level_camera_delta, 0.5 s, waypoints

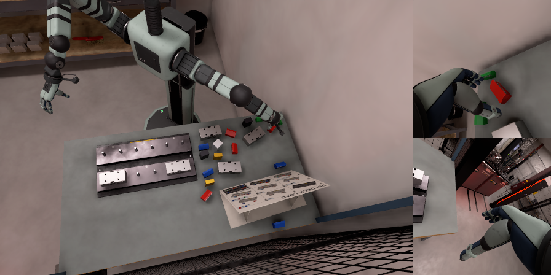R -571 950 572, 0 100 0, -56 0 -83, 81, tips 13 -10 103, 18 89 104, 3 90 105, -11 90 102. L 472 1174 634, -3 100 0, -70 -2 -71, 70, tips 12 2 105, 18 -81 105, 4 -81 105, -11 -81 102. Base. Camera 2129, 7 91 41, 100 -8 0

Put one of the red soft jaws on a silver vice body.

R500500500 L514532507499493498499t500500500i500500500m500500500r500500500 B500500500
